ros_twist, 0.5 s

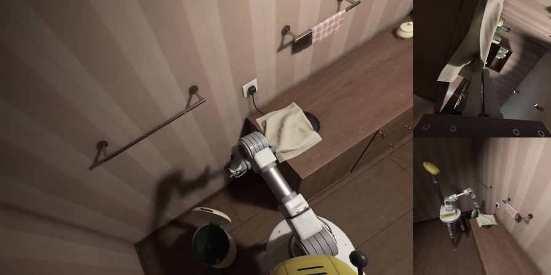R 455 -183 854, -7 -99 -13, 33 -14 93, 2. Camera -9 171 1973, 55 -8 -83, -48 -85 -23

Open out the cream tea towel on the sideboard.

twist: {linear: {x: -0.013, y: 0.005, z: -0.008}, angular: {x: 0.02, y: 0.40, z: 0.06}}
gripper: {position: 0.000}
